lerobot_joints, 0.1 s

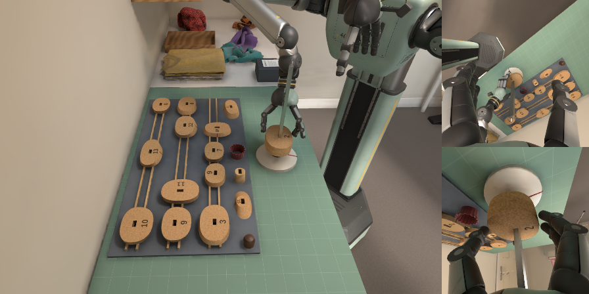R joints 102 30 -115 132 -52 -30 59, 450 -25 916, 39 32 -86, -58 82 4, 92, tips 0 -57 145, 23 48 146, 0 53 147, -23 80 145. L joints 159 18 -126 105 -78 59 -11, 434 148 1244, -3 12 -99, 98 19 0, 126, tips 0 76 145, 23 -74 147, 0 -74 147, -23 -74 147. Torso joints 725. Base. Camera 1121 489 1575, -46 -58 -67, -78 62 0
{"right_j1.pos": 102.4, "right_j2.pos": 30.1, "right_j3.pos": -114.7, "right_j4.pos": 132.0, "right_j5.pos": -51.8, "right_j6.pos": -29.8, "right_j7.pos": 59.0, "right_grip.pos": 73, "right_thumb_x.pos": 0.0, "right_thumb_y.pos": -57.2, "right_thumb_z.pos": 145.4, "right_index_x.pos": 23.0, "right_index_y.pos": 47.7, "right_index_z.pos": 146.5, "right_middle_x.pos": 0.0, "right_middle_y.pos": 52.9, "right_middle_z.pos": 146.8, "right_ring_x.pos": -23.0, "right_ring_y.pos": 79.7, "right_ring_z.pos": 144.7, "left_j1.pos": 159.0, "left_j2.pos": 17.6, "left_j3.pos": -126.5, "left_j4.pos": 105.2, "left_j5.pos": -77.9, "left_j6.pos": 58.9, "left_j7.pos": -11.1, "left_grip.pos": 100, "left_thumb_x.pos": 0.0, "left_thumb_y.pos": 75.7, "left_thumb_z.pos": 144.9, "left_index_x.pos": 23.0, "left_index_y.pos": -74.1, "left_index_z.pos": 146.5, "left_middle_x.pos": 0.0, "left_middle_y.pos": -74.1, "left_middle_z.pos": 146.5, "left_ring_x.pos": -23.0, "left_ring_y.pos": -74.1, "left_ring_z.pos": 146.5, "t1.pos": 725.2, "forward.pos": 0.0, "left.pos": 0.0, "turn_left.pos": 0.0}

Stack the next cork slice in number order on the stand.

{"right_j1.pos": 106.3, "right_j2.pos": 30.3, "right_j3.pos": -113.2, "right_j4.pos": 135.2, "right_j5.pos": -57.0, "right_j6.pos": -23.7, "right_j7.pos": 64.5, "right_grip.pos": 85, "right_thumb_x.pos": 0.0, "right_thumb_y.pos": -66.2, "right_thumb_z.pos": 145.4, "right_index_x.pos": 23.0, "right_index_y.pos": 59.7, "right_index_z.pos": 146.5, "right_middle_x.pos": 0.0, "right_middle_y.pos": 61.9, "right_middle_z.pos": 146.8, "right_ring_x.pos": -23.0, "right_ring_y.pos": 91.7, "right_ring_z.pos": 137.7, "left_j1.pos": 159.0, "left_j2.pos": 17.7, "left_j3.pos": -126.5, "left_j4.pos": 105.2, "left_j5.pos": -77.9, "left_j6.pos": 58.9, "left_j7.pos": -11.1, "left_grip.pos": 100, "left_thumb_x.pos": 0.0, "left_thumb_y.pos": 75.8, "left_thumb_z.pos": 144.9, "left_index_x.pos": 23.0, "left_index_y.pos": -74.1, "left_index_z.pos": 146.5, "left_middle_x.pos": 0.0, "left_middle_y.pos": -74.1, "left_middle_z.pos": 146.5, "left_ring_x.pos": -23.0, "left_ring_y.pos": -74.1, "left_ring_z.pos": 146.5, "t1.pos": 725.2, "forward.pos": 0.0, "left.pos": 0.0, "turn_left.pos": 0.0}
